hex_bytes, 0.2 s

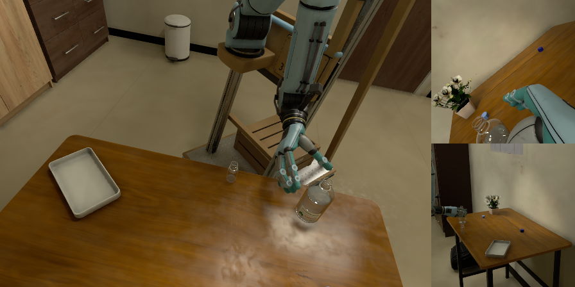R 277 461 379, 52 34 -78, -84 0 -55, 96, tips 15 -12 123, 21 106 124, 4 106 125, -13 107 122, -28 104 102. Camera 576, 7 71 71, 99 -10 0

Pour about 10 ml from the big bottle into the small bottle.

7B97FB8B8800800800000800800800800800800800800800800800800800800800
